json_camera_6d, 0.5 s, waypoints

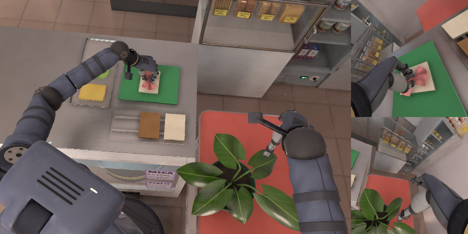R 267 50 728, -8 42 91, 52 -76 39, 96, tips 15 -12 123, 21 106 124, 4 106 125, -13 107 122, -28 104 102. L -118 -171 1213, -7 42 91, -98 15 -14, 5, tips 16 -35 124, 23 -55 125, 6 -55 125, -10 -41 58, -21 -41 52. Base. Camera 1072, 7 -42 -91
{"right": {"position": [0.267, 0.050, 0.728], "rotation": [-0.851, -0.500, 0.161, 0.520, -0.758, 0.394], "gripper": 0.096, "thumb": [0.015, -0.012, 0.123], "index": [0.021, 0.106, 0.124], "middle": [0.004, 0.106, 0.125], "ring": [-0.013, 0.107, 0.122], "little": [-0.028, 0.104, 0.102]}, "left": {"position": [-0.118, -0.171, 1.213], "rotation": [0.193, 0.897, -0.397, -0.979, 0.150, -0.139], "gripper": 0.005, "thumb": [0.016, -0.035, 0.124], "index": [0.023, -0.055, 0.125], "middle": [0.006, -0.055, 0.125], "ring": [-0.010, -0.041, 0.058], "little": [-0.021, -0.041, 0.052]}, "base": [0.000, 0.000, 0.000]}

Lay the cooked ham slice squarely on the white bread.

{"right": {"position": [0.267, 0.050, 0.728], "rotation": [-0.851, -0.500, 0.161, 0.520, -0.758, 0.394], "gripper": 0.096, "thumb": [0.015, -0.012, 0.123], "index": [0.021, 0.106, 0.124], "middle": [0.004, 0.106, 0.125], "ring": [-0.013, 0.107, 0.122], "little": [-0.028, 0.104, 0.102]}, "left": {"position": [-0.113, -0.176, 1.198], "rotation": [0.071, 0.908, -0.412, -0.995, 0.037, -0.090], "gripper": 0.000, "thumb": [0.016, -0.044, 0.121], "index": [0.022, -0.049, 0.123], "middle": [0.006, -0.050, 0.123], "ring": [-0.010, -0.042, 0.056], "little": [-0.022, -0.042, 0.052]}, "base": [0.000, 0.000, 0.000]}
